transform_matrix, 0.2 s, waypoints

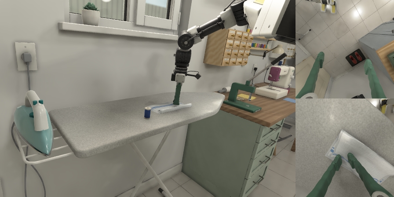R 315 -766 900, 0 -1 -100, 3 100 -1, 19. L 508 401 1149, 0 0 -100, 0 100 0, 124. Camera 405 236 1222, 7 -95 -31, -99 -10 9
right matrix: -1.000 0.029 0.000 0.315 0.029 1.000 -0.007 -0.766 -0.001 -0.007 -1.000 0.900; gripper: 0.019
left matrix: -1.000 -0.001 0.000 0.508 -0.001 1.000 0.000 0.401 0.000 0.000 -1.000 1.149; gripper: 0.124

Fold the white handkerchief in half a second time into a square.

right matrix: -0.999 0.033 -0.002 0.315 0.033 0.999 -0.003 -0.766 0.002 -0.004 -1.000 0.898
